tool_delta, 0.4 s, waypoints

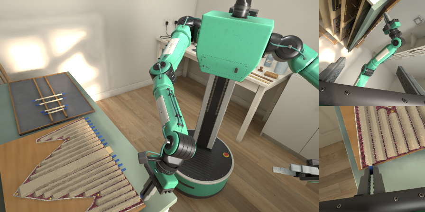R 2 576 321, -43 87 -23, -48 0 87, 7. L 467 501 391, -97 8 21, -19 -82 -54, 110. Base. Camera 628, 5 57 82, 100 -8 0

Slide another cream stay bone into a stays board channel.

R500500500500502500514 L500500500501500500500 B500501500
